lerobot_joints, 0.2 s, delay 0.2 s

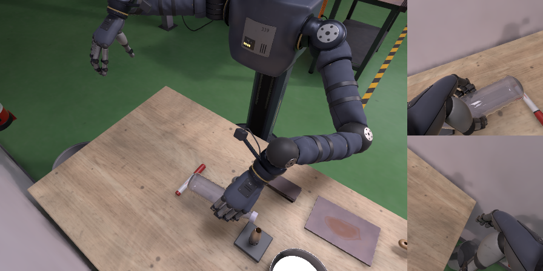R joints 90 52 -57 105 -111 97 -135, 555 -255 262, 0 0 -100, 100 0 0, 96, tips 15 -12 123, 21 106 124, 4 106 125, -13 107 122, -28 104 102. L joints 53 43 -37 90 58 -70 39, 650 236 80, 2 -38 -93, -100 -5 -1, 51, tips 16 -15 124, 20 -81 125, 4 -80 125, -13 -79 121, -28 -78 109. Torso joints 682. Camera 919 393 748, -48 -40 -78, -62 78 -1
{"right_j1.pos": 89.7, "right_j2.pos": 52.1, "right_j3.pos": -57.0, "right_j4.pos": 105.0, "right_j5.pos": -110.7, "right_j6.pos": 97.4, "right_j7.pos": -134.8, "right_grip.pos": 100, "right_thumb_x.pos": 14.9, "right_thumb_y.pos": -11.9, "right_thumb_z.pos": 123.1, "right_index_x.pos": 21.1, "right_index_y.pos": 105.6, "right_index_z.pos": 124.2, "right_middle_x.pos": 3.9, "right_middle_y.pos": 106.2, "right_middle_z.pos": 125.3, "right_ring_x.pos": -12.6, "right_ring_y.pos": 106.7, "right_ring_z.pos": 121.6, "right_little_x.pos": -28.2, "right_little_y.pos": 104.3, "right_little_z.pos": 102.2, "left_j1.pos": 52.7, "left_j2.pos": 43.2, "left_j3.pos": -37.3, "left_j4.pos": 90.3, "left_j5.pos": 57.8, "left_j6.pos": -70.1, "left_j7.pos": 39.0, "left_grip.pos": 53, "left_thumb_x.pos": 16.3, "left_thumb_y.pos": -14.6, "left_thumb_z.pos": 124.4, "left_index_x.pos": 20.3, "left_index_y.pos": -81.3, "left_index_z.pos": 125.3, "left_middle_x.pos": 3.9, "left_middle_y.pos": -79.8, "left_middle_z.pos": 124.7, "left_ring_x.pos": -12.7, "left_ring_y.pos": -78.5, "left_ring_z.pos": 121.3, "left_little_x.pos": -27.8, "left_little_y.pos": -77.7, "left_little_z.pos": 109.0, "t1.pos": 681.9}

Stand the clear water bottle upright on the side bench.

{"right_j1.pos": 89.7, "right_j2.pos": 52.1, "right_j3.pos": -57.0, "right_j4.pos": 105.1, "right_j5.pos": -110.7, "right_j6.pos": 97.4, "right_j7.pos": -134.8, "right_grip.pos": 100, "right_thumb_x.pos": 14.9, "right_thumb_y.pos": -11.9, "right_thumb_z.pos": 123.1, "right_index_x.pos": 21.1, "right_index_y.pos": 105.6, "right_index_z.pos": 124.3, "right_middle_x.pos": 3.9, "right_middle_y.pos": 106.2, "right_middle_z.pos": 125.3, "right_ring_x.pos": -12.6, "right_ring_y.pos": 106.7, "right_ring_z.pos": 121.6, "right_little_x.pos": -28.2, "right_little_y.pos": 104.3, "right_little_z.pos": 102.2, "left_j1.pos": 55.3, "left_j2.pos": 42.6, "left_j3.pos": -37.1, "left_j4.pos": 90.9, "left_j5.pos": 58.3, "left_j6.pos": -73.2, "left_j7.pos": 40.0, "left_grip.pos": 39, "left_thumb_x.pos": 14.2, "left_thumb_y.pos": -28.7, "left_thumb_z.pos": 122.4, "left_index_x.pos": 21.3, "left_index_y.pos": -70.8, "left_index_z.pos": 124.3, "left_middle_x.pos": 4.1, "left_middle_y.pos": -76.4, "left_middle_z.pos": 124.8, "left_ring_x.pos": -11.8, "left_ring_y.pos": -75.6, "left_ring_z.pos": 121.3, "left_little_x.pos": -27.7, "left_little_y.pos": -76.5, "left_little_z.pos": 109.0, "t1.pos": 681.9}
